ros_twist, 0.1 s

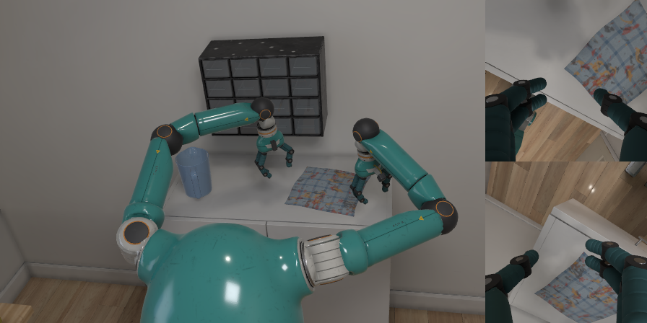R 496 -339 928, 11 -8 -99, -54 84 -12, 58, tips 0 -43 146, 12 32 147, -12 32 147. L 578 -33 955, 12 -8 -99, 53 -84 13, 58, tips 0 43 146, 12 -32 147, -12 -32 147. Camera -838 -363 1921, 81 25 -54, 22 -97 -12

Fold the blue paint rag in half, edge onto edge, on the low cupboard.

right_twist: {linear: {x: 0.124, y: 0.064, z: -0.058}, angular: {x: -0.14, y: -0.14, z: 0.62}}
right_gripper: {position: 0.040}
right_thumb: {thumb_x: 0.000, thumb_y: 0.042, thumb_z: 0.000}
right_index: {index_x: 0.000, index_y: 0.000, index_z: 0.000}
right_middle: {middle_x: 0.000, middle_y: 0.000, middle_z: 0.000}
left_twist: {linear: {x: 0.092, y: -0.022, z: -0.074}, angular: {x: -0.11, y: -0.11, z: 0.67}}
left_gripper: {position: 0.040}
left_thumb: {thumb_x: 0.000, thumb_y: -0.038, thumb_z: 0.000}
left_index: {index_x: 0.000, index_y: 0.000, index_z: 0.000}
left_middle: {middle_x: 0.000, middle_y: 0.000, middle_z: 0.000}
